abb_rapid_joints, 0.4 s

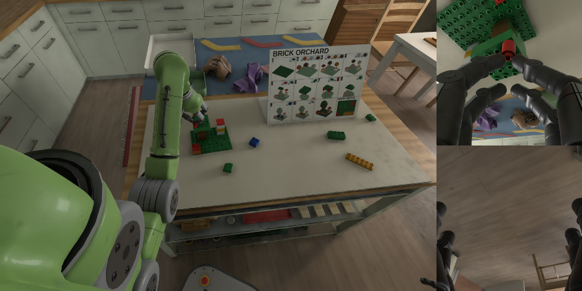R joints 52 -19 49 85 125 132 71, 306 -528 824, 3 -21 -98, 99 12 0, 126, tips 18 -74 147, 18 74 147, -18 74 147, -18 -74 147. L joints 17 -13 85 58 59 -140 -45, 547 315 1013, 37 3 -93, -8 100 0, 6, tips 18 10 147, 18 -12 148, -18 -10 147, -18 10 146. Torso joints 673. Base. Head 24 52. Camera 101 29 1512, 56 25 -79, 40 -92 0
T_ROB_R: MoveAbsJ [51.9,-18.9,49.4,84.6,125.5,132.0,70.6], vmax, fine, tool0;
T_ROB_R: g_MoveTo 126.1;
T_ROB_R: Set_thumb [18.4,-73.9,146.7];
T_ROB_R: Set_index [18.4,73.7,146.7];
T_ROB_R: Set_middle [-18.4,73.7,146.7];
T_ROB_R: Set_ring [-18.4,-73.7,146.7];
T_ROB_L: MoveAbsJ [16.6,-12.7,84.7,58.4,59.2,-140.5,-45.4], vmax, fine, tool0;
T_ROB_L: g_MoveTo 5.9;
T_ROB_L: Set_thumb [18.3,9.9,146.9];
T_ROB_L: Set_index [18.4,-12.0,148.1];
T_ROB_L: Set_middle [-18.4,-10.2,146.6];
T_ROB_L: Set_ring [-18.4,9.8,146.2];
Set_torso [672.7];
Set_base [0.0,0.0,0.0];
Set_head [23.5,52.1];

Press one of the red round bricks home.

T_ROB_R: MoveAbsJ [52.0,-19.0,49.4,84.7,125.5,132.0,70.5], vmax, fine, tool0;
T_ROB_R: Set_index [18.4,73.6,146.7];
T_ROB_R: Set_middle [-18.4,73.6,146.7];
T_ROB_R: Set_ring [-18.4,-73.6,146.7];
T_ROB_L: MoveAbsJ [16.6,-12.6,85.3,58.1,59.5,-140.8,-45.1], vmax, fine, tool0;
T_ROB_L: g_MoveTo 3.9;
T_ROB_L: Set_thumb [18.3,9.8,146.1];
T_ROB_L: Set_index [18.4,-10.1,146.7];
T_ROB_L: Set_middle [-18.4,-10.0,146.1];
T_ROB_L: Set_ring [-18.4,10.1,146.3];
Set_base [-0.1,0.1,0.0];
Set_head [23.7,52.1];
